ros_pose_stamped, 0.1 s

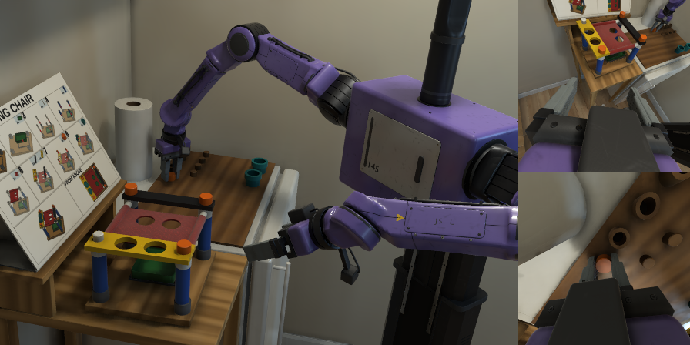R 272 -734 876, 1 -12 -99, -100 -7 0, 28. L 474 45 1139, 20 -79 -57, -97 -24 0, 94. Base. Camera 1059 785 1735, -53 -72 -44, -82 56 7
right_pose: {position: {x: 0.2723, y: -0.7338, z: 0.8762}, orientation: {x: 0.731, y: -0.680, z: 0.044, w: 0.042}}
right_gripper: {position: 0.0281}
left_pose: {position: {x: 0.4740, y: 0.0452, z: 1.1394}, orientation: {x: 0.699, y: -0.547, z: 0.363, w: 0.284}}
left_gripper: {position: 0.0940}
base: {forward: 0.0000, left: 0.0000, turn_left: 0.000}

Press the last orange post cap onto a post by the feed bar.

right_pose: {position: {x: 0.2734, y: -0.7300, z: 0.9030}, orientation: {x: 0.731, y: -0.679, z: 0.043, w: 0.042}}
right_gripper: {position: 0.0000}
left_pose: {position: {x: 0.4740, y: 0.0455, z: 1.1394}, orientation: {x: 0.699, y: -0.547, z: 0.363, w: 0.284}}
base: {forward: 0.0000, left: 0.0001, turn_left: 0.000}
